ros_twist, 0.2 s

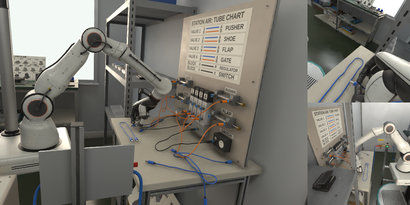R 539 63 877, -27 -10 -96, -8 99 -8, 0, tips 25 53 154, 27 78 157, 9 64 89, -14 61 79, -31 60 72. Base. Camera 74 -988 1311, 46 85 -24, 88 -46 8

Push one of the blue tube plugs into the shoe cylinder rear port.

twist: {linear: {x: 0.011, y: -0.033, z: 0.094}, angular: {x: -0.24, y: 0.06, z: -0.61}}
gripper: {position: 0.000}
thumb: {thumb_x: 0.002, thumb_y: -0.005, thumb_z: 0.001}
index: {index_x: 0.002, index_y: 0.005, index_z: 0.001}
middle: {middle_x: 0.000, middle_y: 0.000, middle_z: 0.000}
ring: {ring_x: 0.000, ring_y: 0.000, ring_z: 0.000}
little: {little_x: 0.000, little_y: 0.000, little_z: 0.000}
cmd_vel: {linear: {x: 0.000, y: 0.000}, angular: {z: 0.00}}
